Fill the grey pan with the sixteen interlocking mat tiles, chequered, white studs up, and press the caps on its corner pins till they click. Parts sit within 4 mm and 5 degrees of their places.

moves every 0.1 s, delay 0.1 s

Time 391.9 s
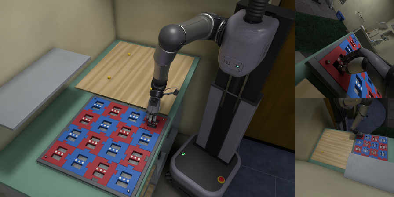C544 R506701422493599488469486406011t513533605i519557607m503556607r492534554e516595422

hold
hold
hold
Rt500495500i500502500m500503500
Rt500489500i500503500m500505500
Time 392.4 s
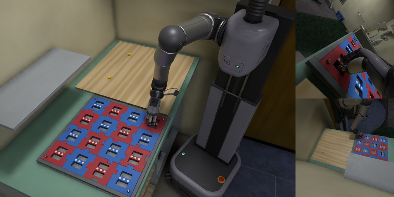C544 R506701422493599487470486406012t513532605i518557607m502556607r492534554e516596422

Rt500486500i500503500m500506500
Rt500490501i500501500m500503500
Rt500492502i500499500m500499500
Rt500493503m500497501
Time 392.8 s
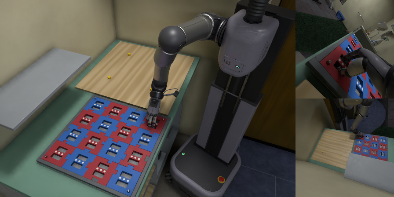C544 R506702421493599487470486406021t513526604i519560607m502560607r492534554e516596422

Rt499493502m500496501
Rt499493502i500499500m500498500
hold
Rt498493501
Rm500501500
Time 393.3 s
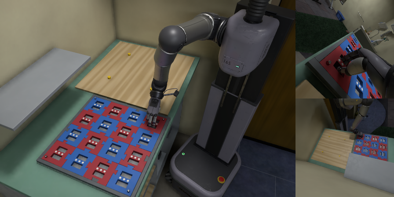C544 R507701421493599487470486406019t512527605i518558607m502558608r492534554e516596422

hold
Rt498493501
R498504501
R498503501
R498501501
R497498501t498493501
R497494501
R498490501
R499488500t499495501
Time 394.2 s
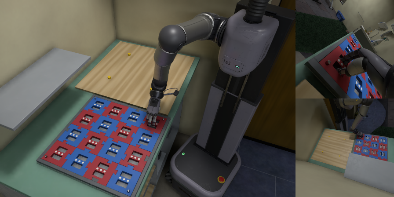C544 R506700421493599488470486406023t511522606i518558607m502558608r492534554e516594422

R496489503500501500500t500496501
R491490509500504500500t501497501e507484499
R484490519501507499500i500502499m500501499e502486503
R477489528501510499500t501499500i499504499m501502498
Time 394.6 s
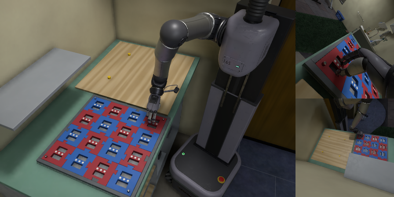C544 R505696423493599488468486406028t511518607i518558607m502558607r492534554e516590423

R472489537501513499500
R470491546501515499500i499501499
R471494553501517499500t501500500i500500499
R474498558501518499500
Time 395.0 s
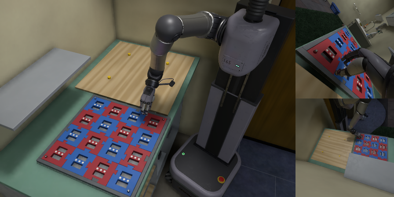C544 R498692433492599490457488411031t511517607i517561606m503560606r492534554e512588427

R478500560501518498500
R480502562502518498500
R483503563502517498500
R487504564502517499500
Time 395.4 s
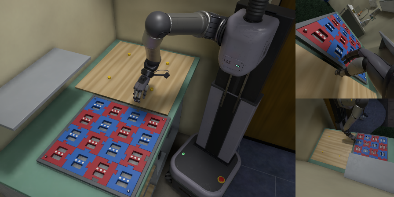C544 R490691455492599493437490423031t512517607i518561605m503560606r492534554e501591440

R493504564501517498500
R497503562501518499500
R501503562501518498500
R504502563501518498500
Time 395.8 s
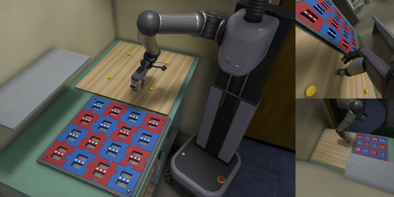C544 R488692476493600496424492436031t512517607i518561605m503560606r492534554e495595452

R508502563501517498500e488513534
R513502562501517498500
R518502559501517498500
R523501557501517498500
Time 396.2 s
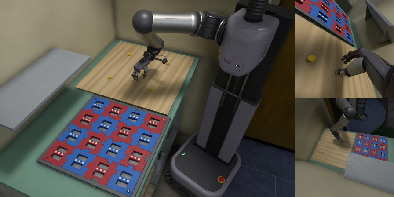C544 R491692496494600498412494452031t512517607i518561605m503560606r492534554e491601464

R527500555501517498500
R530500554500517498500
R532500553500517498500
R535500551500516498500
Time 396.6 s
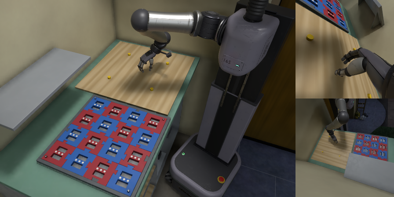C544 R501691514496600499405496470031t512517607i518561605m503560606r492534554e490605479

R539501549501516498500
R542501546500516498500
R544503542500516498500
R543503535500515498500
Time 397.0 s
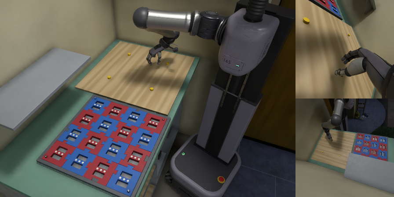C544 R514691530498600500401498488031t512517607i518561605m503560606r492534554e492609495

R539504528500513498500
R533504522500511498500
R524505516500508499500
R513506509
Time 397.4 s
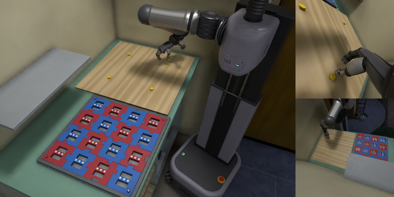C544 R525691538499600500400499501031t512517607i518561605m503560606r492534554e496611505

R505506504
R500506501
R499504500
hold
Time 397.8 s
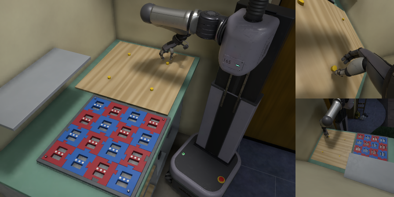C544 R529693540499600500400499505031t512517607i518561605m503560606r492534554e498611509

hold
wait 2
R501507499t500499498i502502500m502503500r500500502
R503512497500500499500t500498498i502503500m502504500
R503517497r500500501
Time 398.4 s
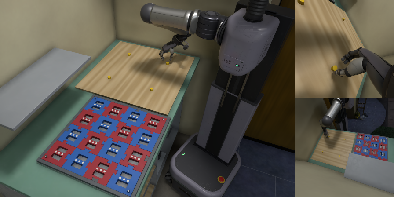C544 R529694540500600500400500505032t512517606i519562605m505561606r492534555e499612510

R501519498t500498499
R499517500
R499514502
R499509502
